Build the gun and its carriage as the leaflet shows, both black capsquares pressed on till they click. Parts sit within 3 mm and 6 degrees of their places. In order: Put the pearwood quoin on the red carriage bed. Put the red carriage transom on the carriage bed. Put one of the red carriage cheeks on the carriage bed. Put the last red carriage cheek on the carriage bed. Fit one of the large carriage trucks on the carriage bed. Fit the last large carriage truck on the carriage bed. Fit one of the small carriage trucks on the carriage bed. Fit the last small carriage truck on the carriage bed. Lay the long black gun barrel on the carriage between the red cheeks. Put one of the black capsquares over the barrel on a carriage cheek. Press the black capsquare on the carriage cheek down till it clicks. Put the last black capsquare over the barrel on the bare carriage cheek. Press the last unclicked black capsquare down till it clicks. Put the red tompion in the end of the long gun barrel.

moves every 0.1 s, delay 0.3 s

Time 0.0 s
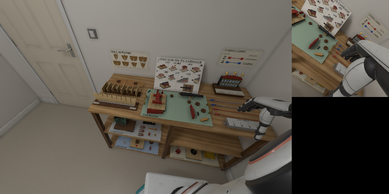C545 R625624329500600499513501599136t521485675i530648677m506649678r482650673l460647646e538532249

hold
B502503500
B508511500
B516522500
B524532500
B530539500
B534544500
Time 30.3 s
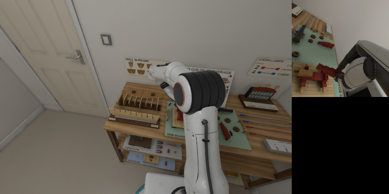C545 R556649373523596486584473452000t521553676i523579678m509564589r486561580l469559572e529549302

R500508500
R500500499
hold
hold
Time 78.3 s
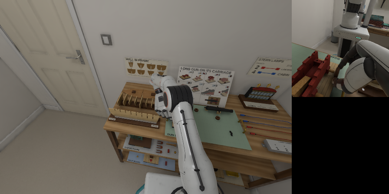C545 R546674374545586477485482403018t521539676i521594679m509562594r485560584l469557576e530582329

R505499498
R504499498
R504499498
R504499499
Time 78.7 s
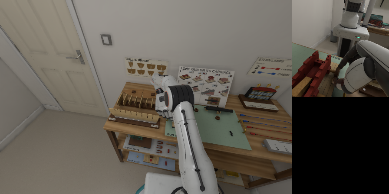C545 R547675374544587476483482403018t521539676i521594679m509562594r486560584l469557576e531581329

hold
hold
hold
hold
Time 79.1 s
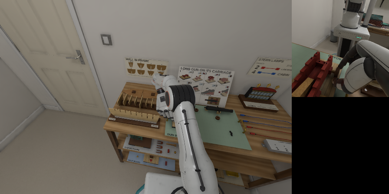C545 R548675374544587476483482403018t521539676i521594679m509562594r486560584l469557576e531581329

hold
R501499498
hold
hold
hold
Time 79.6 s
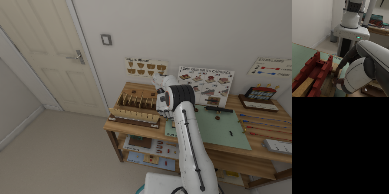C545 R548675374544587476483482403018t521539676i521594679m509562594r486560584l469557576e531581329

R505500499
R508500498
R510499497
R509499497
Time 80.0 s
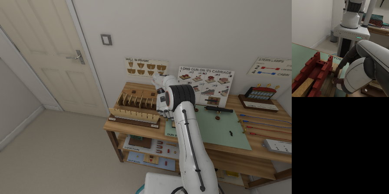C545 R549675373544587477483482403018t521539676i521594679m509562594r486560584l469557576e531580329

R506499498
hold
Rt502504500
hold
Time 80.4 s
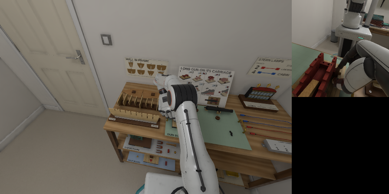C545 R552675373544587476483482403017t521539676i521593679m509562594r486560584l469557576e533580328

Rt501503500i500496499
Rt500501500i500499500
Rt499500499i500501500
Rt499499499i500501500
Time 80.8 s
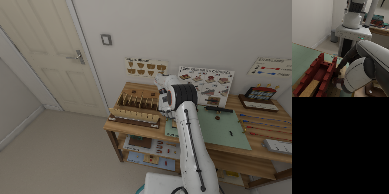C545 R552675373544587476483482403017t521539677i521594679m509562594r486560584l469557576e533580328

Rt500498500i500502500
Rt500497500i500502500
Rt500494500i500507500m500500501r500499502l500500501
Rt501496500i500505499m500498505l500499502
Rm500499508r500500503l500500502
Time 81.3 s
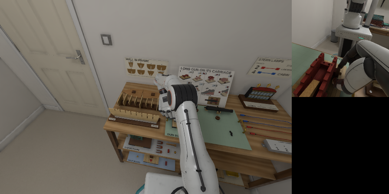C545 R552675373544587476483482403020t521537676i522595679m509562595r486560584l469557576e533580328

Rm500500507r500500503l501500502
R500498499i500499500m500500503r500500503l501500502
R498489501502499500500m500501503r500500503l501500502
R495479503504499501500t500502500r500498505l501499505
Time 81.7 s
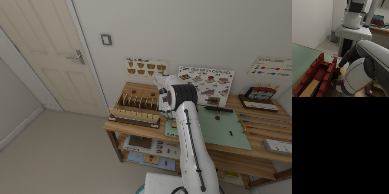C545 R552675373544587476483482403027t521533676i522601678m509561600r486559586l469556578e533580328

R493473504505499501500i500498500l501499504
R495470504506499503500t500506499i500495499m500500498r500499500l501500500
R506465504508503511500t500499500i499500500m500500501r500500501l500500501
R520463504510509520500t500502500i500497500m499500500r500501500l501500500
